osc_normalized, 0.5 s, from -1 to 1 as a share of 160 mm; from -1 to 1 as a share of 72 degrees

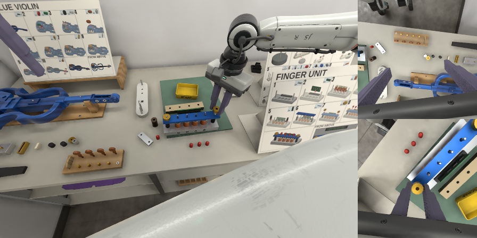R 403 -289 119, 0 0 -100, 94 34 0, 27. L 483 219 346, 0 0 -100, 0 100 0, 128. Base. Head -22 53. Camera 139 -28 509, 56 -22 -80, -37 -93 0

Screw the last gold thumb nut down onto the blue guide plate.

[0.010, -0.013, -0.012, 0.000, 0.000, 0.000, 0.65, 0.000, 0.000, 0.000, 0.000, 0.000, 0.000, -1.00, 0.000, 0.000, 0.000, 0.000, 0.000]
